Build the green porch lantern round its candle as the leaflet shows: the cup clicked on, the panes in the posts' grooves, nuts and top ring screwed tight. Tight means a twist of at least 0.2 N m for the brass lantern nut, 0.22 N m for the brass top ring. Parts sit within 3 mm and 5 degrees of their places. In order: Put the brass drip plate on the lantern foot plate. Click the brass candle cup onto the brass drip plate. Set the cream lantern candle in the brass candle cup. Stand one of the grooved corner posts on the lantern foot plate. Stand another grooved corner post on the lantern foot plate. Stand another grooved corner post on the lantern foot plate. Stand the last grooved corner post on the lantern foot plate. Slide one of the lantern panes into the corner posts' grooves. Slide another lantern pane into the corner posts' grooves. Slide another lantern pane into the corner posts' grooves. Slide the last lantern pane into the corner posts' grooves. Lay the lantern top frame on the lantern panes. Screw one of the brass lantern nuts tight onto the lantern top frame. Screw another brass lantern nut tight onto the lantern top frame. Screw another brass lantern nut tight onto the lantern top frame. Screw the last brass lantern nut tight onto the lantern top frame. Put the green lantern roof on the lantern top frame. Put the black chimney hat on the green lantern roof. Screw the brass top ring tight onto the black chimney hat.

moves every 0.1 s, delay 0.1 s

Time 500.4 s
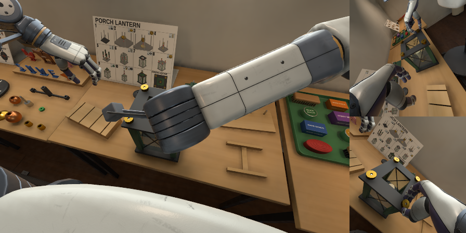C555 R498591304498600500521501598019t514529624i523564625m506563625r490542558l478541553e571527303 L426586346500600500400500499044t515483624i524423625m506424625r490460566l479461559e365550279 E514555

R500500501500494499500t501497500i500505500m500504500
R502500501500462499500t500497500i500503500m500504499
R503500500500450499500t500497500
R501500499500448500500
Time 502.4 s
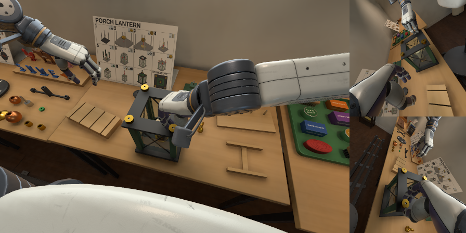C555 R498591304500600499428501569016t510531624i524563626m507562624r490540561l479539556e599537294 L426586346500600500400500499044t515483624i524423625m506424625r490460566l479461559e365550278 E514555

R498500499501540500500t503499500r500500502
R497500499500524500500t504497500i500503500m500504501
R498500500500509499500t502497500i500505500m500506501l501500501
Rt503494500i500508500m500508501r500500501
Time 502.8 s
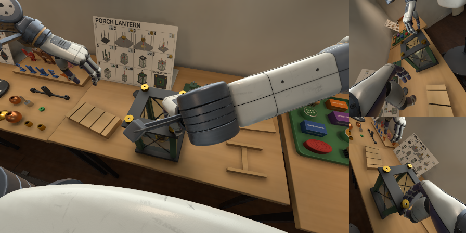C555 R498591304499600500472499596020t510528624i523564626m507563624r490540562l479539557e587534300 L426586346500600500400500499044t515483624i524423625m506424625r490460566l479461559e366550279 E514555

Rt504494500m500507500r500500502l500500502
Rt504495500i500504500r500500502
Rt502498500m500502500r500500502l500500502
Rt501504501i500497500m500499501r500500502
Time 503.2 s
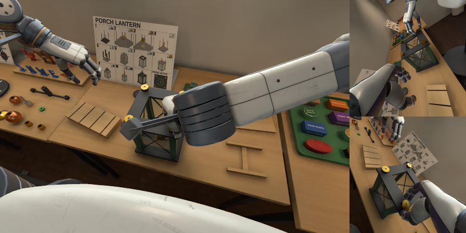C555 R498591304500600500473500596035t514521624i523571626m507571625r490540564l479539558e586534300 L426586346500600500400500499044t515483624i524423625m506424625r490460566l479461559e365550278 E514555

Rt500513501i500488500m500489501
Rt500505500i500496500m500496500
Rt501511497i499494498m500494498r500500499l500500499
Rt502521493i499493497m499493496r500500497l500500497
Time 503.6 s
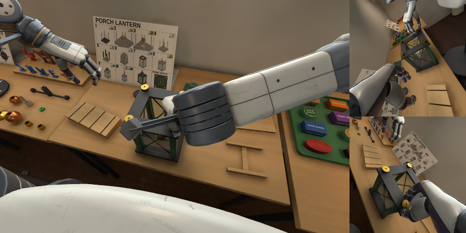C555 R498591304500600500473500596023t515526625i524565626m507565625r490540566l479539559e586534300 L426586346500600500400500499044t515483624i524423625m506424625r490460566l479461559e365550279 E514555

Rt503531487i498487495m499488494
Rt503531487i499487496r500500497
R499499502500506500500t504532486i498485495m500488495r500500497l501501498
R499499502501513500500t504531487l501501498
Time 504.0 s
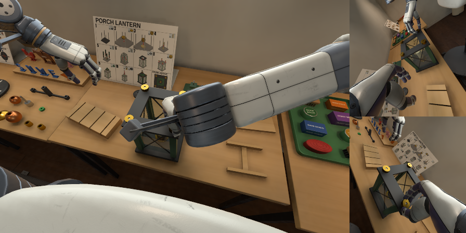C555 R498591304500600500473500596017t515530624i523562624m506562623r490540563l479539557e586534300 L426586346500600500400500499044t515483624i524423625m506424625r490460566l479461559e365550279 E514555

R499499502501518500500r500500497l501501498
R499499502500520500500i498487495m499488495r500500497l500500498e479495506
R499499502500520500500t504530488i498488496l500500498
R499499502500519500500t506529488i498489496m499488495r500501497l500500498e478489503
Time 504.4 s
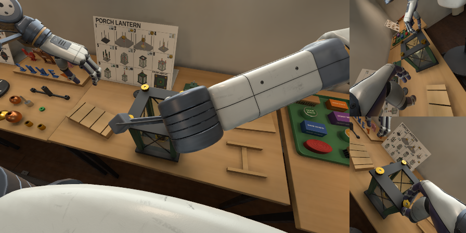C555 R498591304500600500495500600016t513530624i523561624m507563624r490540560l479540554e579533302 L426586346500600500400500499044t515483624i524423625m506424625r490460566l479461559e365550279 E514555

R500499502500519500500t507528489i498490497l500501498e479482500
R500499502500520500500t509527490i499491497m499488495e479477498
R500499502500517500500t509526490i499492497r499501499l500501499e482482498
R501499502500512500500t510525491m498488495
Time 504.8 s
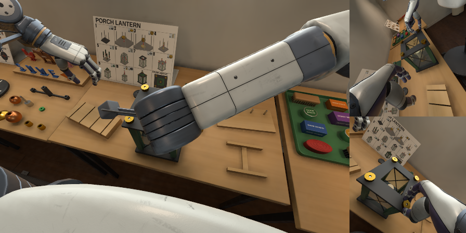C555 R498591304500600500521500598016t511530624i523559624m507564624r491541557l479541552e570526303 L426586346500600500400500499044t515483624i524423625m506424625r490460566l479461559e365550279 E514555

R501500502500508500500t510524491i498494497r499502499
R501500502500507500500t511524491
R500499502500507500500m500490496e494495499
R500499502500508500500t511526490i498492497m500489495e492492498
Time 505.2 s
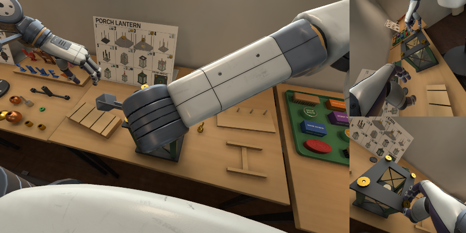C555 R498591304500600500535500594015t511531624i524560624m505563624r490543556l478542551e566524303 L426586346500600500400500499044t515483624i524423625m506424625r490460566l479461559e365550279 E514555

R501499502500508500500
R501499502500507500500
R501499502500507500500t512527490i498491497m500488495
R501499502501507500500
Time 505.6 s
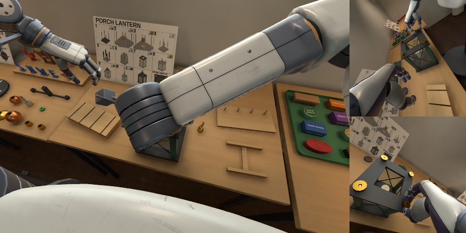C555 R498591304500600500543500590015t512531624i524560624m505563624r490543556l478542551e564523303 L426586346500600500400500499044t515483624i524423625m506424625r490460566l479461559e365550279 E514555

R501499502501508500500
R501499502500508500500t511524491i498492497m500489495
Rt505511497i499496499m500495498
R501500502500503500500t500499500i500501500m500501500
